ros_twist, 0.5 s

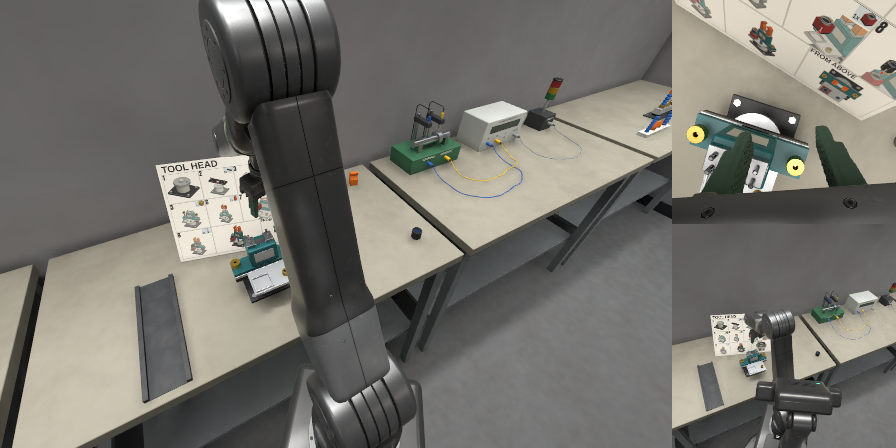R 496 291 225, 11 20 -97, 86 -51 -1, 54. Base. Camera -87 13 736, 72 10 -68, 14 -99 0

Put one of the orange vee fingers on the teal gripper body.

twist: {linear: {x: 0.216, y: -0.114, z: 0.001}, angular: {x: 0.24, y: -0.19, z: -0.33}}
gripper: {position: 0.054}
cmd_vel: {linear: {x: 0.000, y: 0.000}, angular: {z: 0.000}}
